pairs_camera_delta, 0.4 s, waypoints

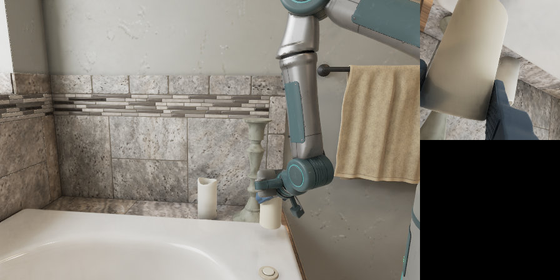R 156 173 823, -26 41 87, -95 5 -31, 66. Camera 461, 1 -98 -19

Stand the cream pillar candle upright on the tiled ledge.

position x=-132 y=-19 z=+76 rotation rx=+0.1 ry=-0.2 rz=-0.2 grip=-17
